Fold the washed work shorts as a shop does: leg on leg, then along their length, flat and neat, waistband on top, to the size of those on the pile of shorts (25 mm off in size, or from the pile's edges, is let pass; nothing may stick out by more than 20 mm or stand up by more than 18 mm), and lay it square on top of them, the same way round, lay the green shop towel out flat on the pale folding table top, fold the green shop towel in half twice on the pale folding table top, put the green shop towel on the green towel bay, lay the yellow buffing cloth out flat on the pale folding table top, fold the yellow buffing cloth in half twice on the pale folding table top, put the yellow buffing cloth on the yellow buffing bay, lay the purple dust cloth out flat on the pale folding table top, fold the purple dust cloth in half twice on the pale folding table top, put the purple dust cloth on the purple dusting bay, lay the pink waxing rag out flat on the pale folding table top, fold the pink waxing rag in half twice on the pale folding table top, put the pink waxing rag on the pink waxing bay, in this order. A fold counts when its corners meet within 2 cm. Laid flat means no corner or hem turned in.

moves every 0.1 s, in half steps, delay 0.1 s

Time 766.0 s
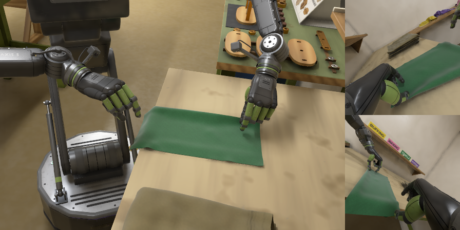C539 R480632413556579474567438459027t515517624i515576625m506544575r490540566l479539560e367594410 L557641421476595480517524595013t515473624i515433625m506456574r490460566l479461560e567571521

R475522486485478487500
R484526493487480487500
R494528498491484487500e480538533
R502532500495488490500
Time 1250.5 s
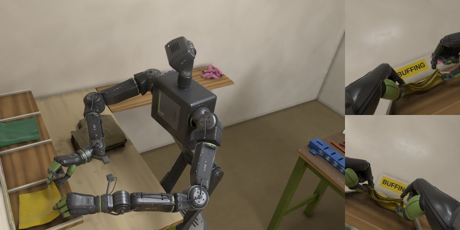C535 R407737462457557430447421469012t515527624i515566625m507544574r490540566l478539559e422723578 L418739435418557497553579531000t515463625i516448626m507455563r490457556l478458551e542745463

hold
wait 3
R499496504
hold
hold
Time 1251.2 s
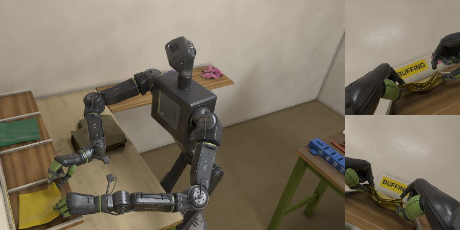C535 R407737462457557430447421469012t515527624i515566625m507544574r490540566l478539559e422723579 L418739435418557497553579531000t515463625i516448626m507455563r490457556l478458551e542745463

R501496504
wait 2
R501498504 L501498504
R503500506
R507502507 L503498506
R509502508 L503500506
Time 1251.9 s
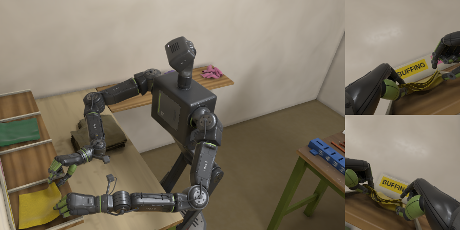C535 R407737462457557430447421469012t515527624i515566625m507544574r490540566l478539559e422723579 L418739435418557497553579531000t515463625i516448626m507455563r490457556l478458551e542745463

R509502508 L503502506
R509502508 L501502507
R507502507 L503502508
R506502508
